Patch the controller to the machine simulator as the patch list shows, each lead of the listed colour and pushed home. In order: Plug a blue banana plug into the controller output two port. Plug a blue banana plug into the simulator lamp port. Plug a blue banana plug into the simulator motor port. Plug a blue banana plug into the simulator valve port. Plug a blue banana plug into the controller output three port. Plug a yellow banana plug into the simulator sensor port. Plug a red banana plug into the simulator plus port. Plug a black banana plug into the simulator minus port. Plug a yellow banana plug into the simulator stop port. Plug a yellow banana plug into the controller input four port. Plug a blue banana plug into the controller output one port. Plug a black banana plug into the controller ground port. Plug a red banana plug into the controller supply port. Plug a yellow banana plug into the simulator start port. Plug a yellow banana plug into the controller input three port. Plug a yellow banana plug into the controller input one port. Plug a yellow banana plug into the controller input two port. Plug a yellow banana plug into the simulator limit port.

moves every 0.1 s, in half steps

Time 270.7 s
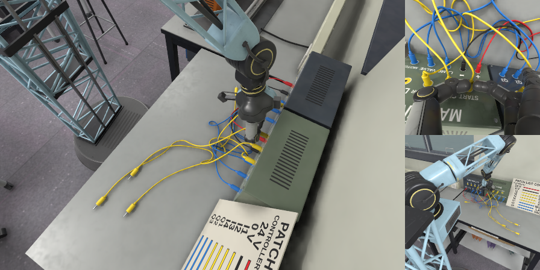C562 R551646330530595487540500592009t500482657i530615665m500514659r470615665e447501331

R497472500t500489501i500515489m500513502r500512490
R487464506t500495500m500505501e486470498
R477460513500502500500t500499499m500501500e482460499
R469464512501510502500e481456502
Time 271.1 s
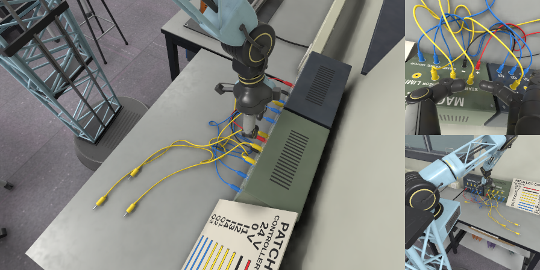C562 R547639331530595487541500591025t500475657i530624658m500523660r470624657e444494331

R460470504504520502500e481458502
R440482486507532502500e472458497
R418490468507542502500e465460492
R403500452507546502500e460464488
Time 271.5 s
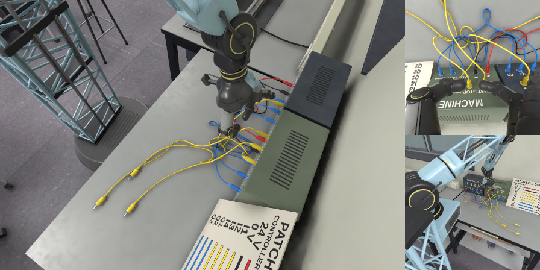C562 R532635327525595484564496577025t500475657i530624658m500523660r470625657e439484331

R398506446507546502500e456470486
R397512441507544502500e452478482
R399514440504544502500e453484479
R397516438504544502500e451490477
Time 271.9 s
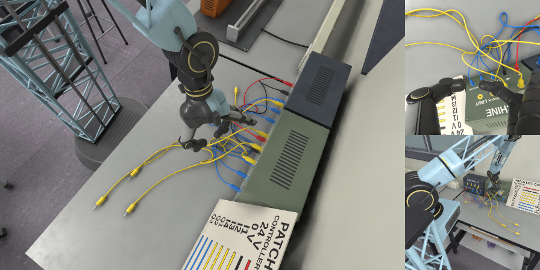C562 R510638314519596480586494551025t500475657i530624658m500523660r470625657e429479327

R400520439504544499500e453494479
R402522437504544499500e455498479
R402526440504544499500e454504478
R404530441504544499500e454512475
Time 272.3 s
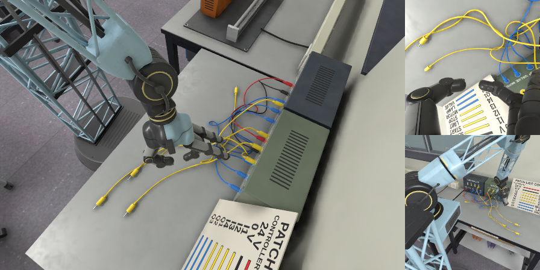C562 R488643300513597478598491518025t500475657i530624658m500523660r470625657e418478322

R405534438504546499500e453516473
R406538439503546498500e456522474
R408546443503548498500e456530474
R414558446502550496500e462544471
